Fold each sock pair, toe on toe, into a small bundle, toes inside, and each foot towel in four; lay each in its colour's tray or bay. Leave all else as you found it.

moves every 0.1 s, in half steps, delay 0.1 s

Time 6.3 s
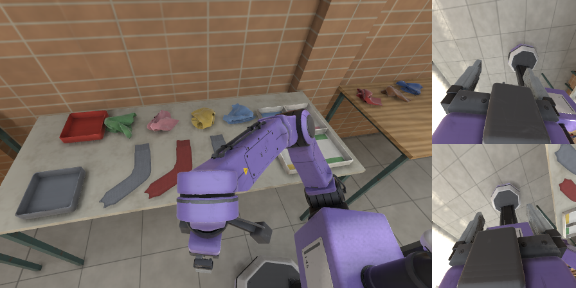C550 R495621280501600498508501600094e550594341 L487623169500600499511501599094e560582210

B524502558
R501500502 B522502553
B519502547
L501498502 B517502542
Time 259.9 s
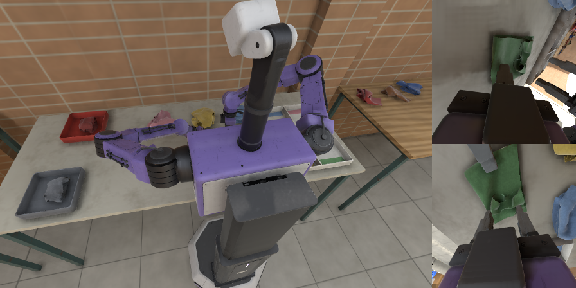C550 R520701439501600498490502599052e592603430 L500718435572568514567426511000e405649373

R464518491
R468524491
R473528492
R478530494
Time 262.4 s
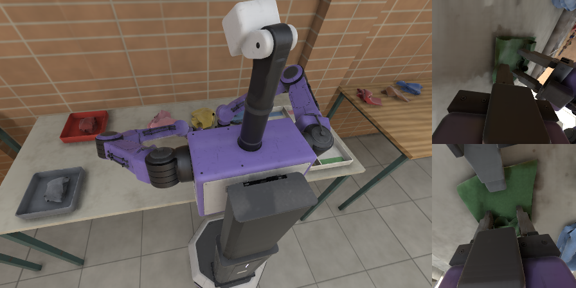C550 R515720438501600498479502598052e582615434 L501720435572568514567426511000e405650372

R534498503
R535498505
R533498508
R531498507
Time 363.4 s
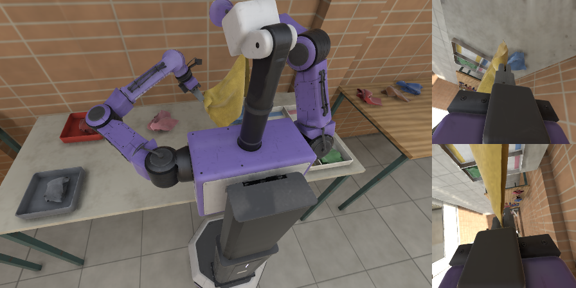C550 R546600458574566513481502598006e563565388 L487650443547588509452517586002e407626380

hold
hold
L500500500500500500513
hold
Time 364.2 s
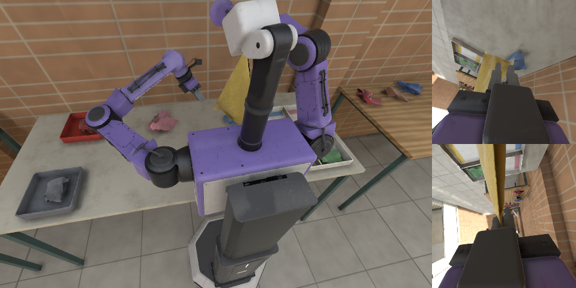C550 R546600458574566513481502598006e563565388 L487650443547588509452517586030e407626379

L500500500497496499503
L497500497486476493500
L491502495472454485504e490502487
L485506495462438481500e481506475
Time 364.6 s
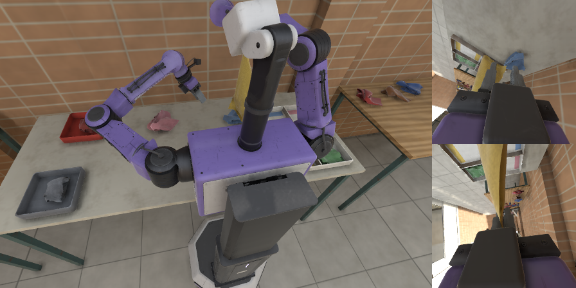C550 R546600458574566513481502598006e563565388 L487650443548587509446522581037e406626379

Re506500504 L479510496459432478503
L477512497459430478500
L478512498459430478504
L481512497459432478500
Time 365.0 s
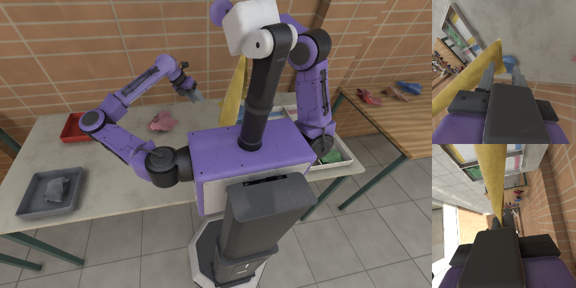C550 R546600458574566513481502598006e563565389 L484652442556582509424546545044e403627374

L484514498457432479500
L490518497454440478500
L498520501452448477500
L503526503449454476500
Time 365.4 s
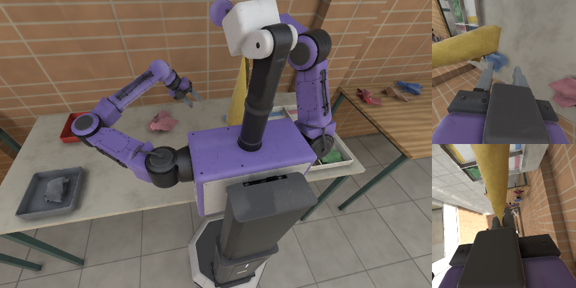C550 R546600458574566513481502598006e563565389 L481655442564576511424564494044e399627368

L505528507446456475500
L507530506446456475500e498520501
L507530506446456475500
L508532503449456476500
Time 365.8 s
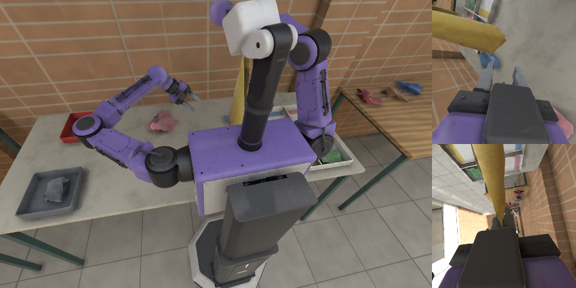C550 R546600458574566513481502598006e563565389 L482659443572569506439567458044e399629368

L510534504449456476500
L512534504449456476500
L512530504448456474500
L512530504448456474500
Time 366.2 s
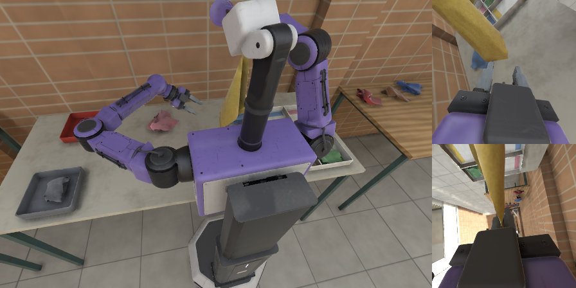C550 R546600458574566513481502598006e563565389 L484665444581558506468553422044e399632367

L510528504448456474500
L510526504446456475500
L508520503446456475500
L506514504446456475500e492514480
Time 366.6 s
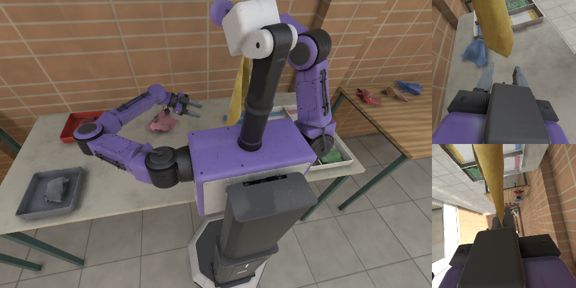C550 R546600458574566513481502598006e563565389 L486670445587549511494531405044e398634366

L503510503452458477500
L503504501467470483500
hold
L500500500495496498500
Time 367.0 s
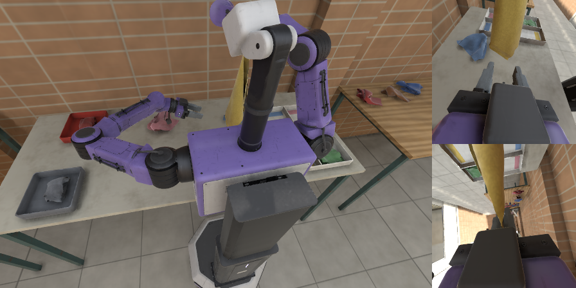C550 R546600458574566513481502598006e563566389 L486671445589541519519504402044e397636362

hold
hold
hold
hold
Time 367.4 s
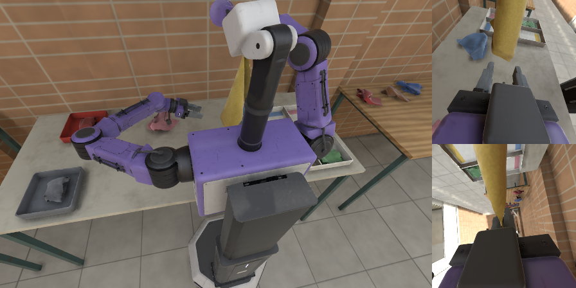C550 R546600458574566513481502598006e563566389 L486672446589541519519503402044e397636362

hold
hold
hold
hold
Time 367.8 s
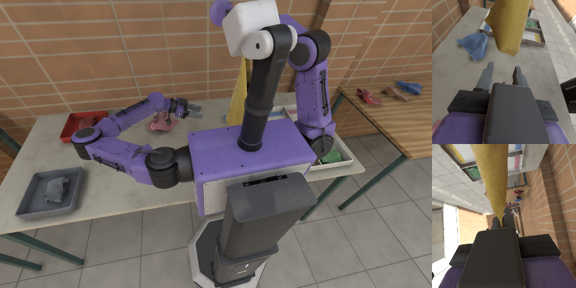C550 R546600458574566513481502598006e563566389 L486672445589541519519503402044e397636362

hold
hold
hold
hold
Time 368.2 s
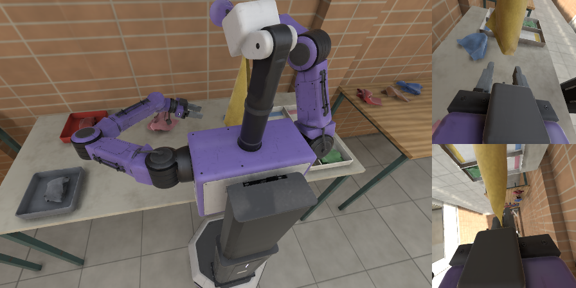C550 R546600458574566513481502598006e563566389 L486672445589541519519503402044e397636362

hold
hold
hold
hold
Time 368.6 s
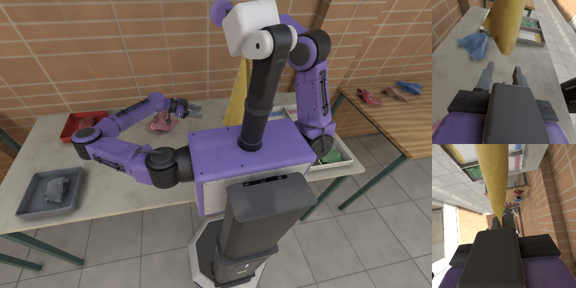C550 R546600458574566513481502598006e563566389 L486672445589541519519503402044e397636362

hold
hold
hold
hold
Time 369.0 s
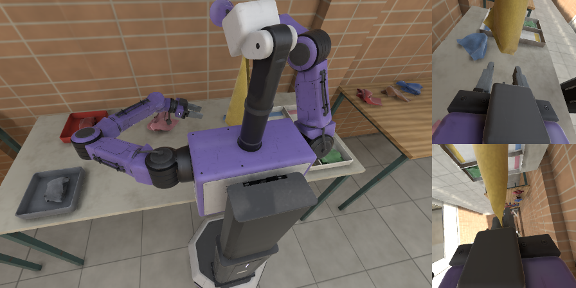C550 R546600458574566513481502598006e563566389 L486672445589541519519503402044e397636362

hold
hold
hold
hold
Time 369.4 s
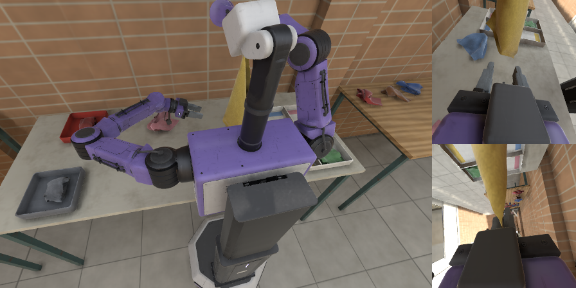C550 R546600458574566513481502598006e563566389 L486672445589541519519503402044e397636362

hold
hold
hold
hold
